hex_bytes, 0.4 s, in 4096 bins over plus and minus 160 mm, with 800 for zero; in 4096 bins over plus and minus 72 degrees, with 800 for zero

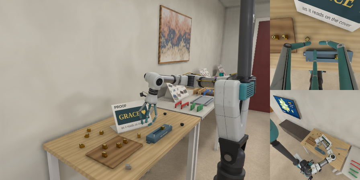R 74 453 1087, -19 98 6, 92 16 37, 34, tips 0 -24 199, 21 11 199, -20 12 199. Base. Camera 544, 0 21 98, 100 0 0

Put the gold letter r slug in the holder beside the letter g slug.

79D6B1A3072C7938F5CD6800800800800800800800800800800800800
